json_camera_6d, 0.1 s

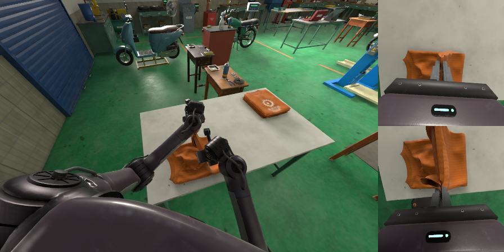R 85 157 619, -5 39 92, 96 -25 15, 4. L 20 5 752, -4 39 92, 96 -25 15, 6. Base. Head 20 49. Camera 801, 0 -66 -75
{"right": {"position": [0.085, 0.157, 0.619], "rotation": [-0.290, -0.887, 0.360, 0.956, -0.250, 0.154], "gripper": 0.004}, "left": {"position": [0.020, 0.005, 0.752], "rotation": [-0.289, -0.886, 0.363, 0.956, -0.249, 0.152], "gripper": 0.006}, "base": [0.000, 0.000, 0.000], "head": [0.351, 0.852]}

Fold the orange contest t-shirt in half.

{"right": {"position": [0.084, 0.157, 0.619], "rotation": [-0.290, -0.887, 0.359, 0.956, -0.251, 0.152], "gripper": 0.000}, "left": {"position": [0.020, 0.004, 0.752], "rotation": [-0.289, -0.886, 0.362, 0.956, -0.250, 0.151], "gripper": 0.005}, "base": [-0.001, 0.001, 0.000], "head": [0.351, 0.851]}
